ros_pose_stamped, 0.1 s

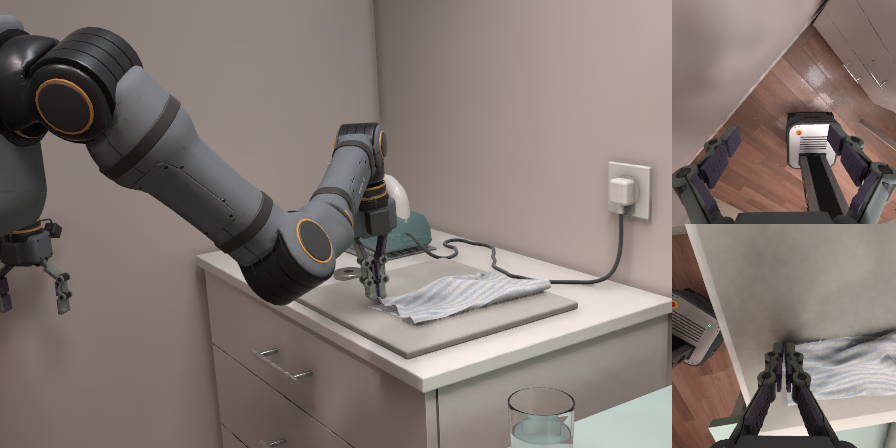R 518 -410 894, 9 -2 -100, 59 -81 7, 2. L 532 216 834, 0 0 -100, 0 -100 0, 106. Camera -759 -712 1312, 94 26 -23, 25 -96 -7
right_pose: {position: {x: 0.5182, y: -0.4102, z: 0.8940}, orientation: {x: 0.949, y: 0.311, z: 0.037, w: 0.023}}
right_gripper: {position: 0.0015}
left_pose: {position: {x: 0.5317, y: 0.2159, z: 0.8336}, orientation: {x: -1.000, y: 0.000, z: 0.001, w: 0.001}}
left_gripper: {position: 0.1060}

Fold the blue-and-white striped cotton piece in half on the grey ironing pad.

right_pose: {position: {x: 0.5113, y: -0.4028, z: 0.8899}, orientation: {x: 0.939, y: 0.341, z: 0.035, w: 0.021}}
right_gripper: {position: 0.0000}
left_pose: {position: {x: 0.5321, y: 0.2158, z: 0.8333}, orientation: {x: -1.000, y: 0.000, z: 0.000, w: 0.001}}
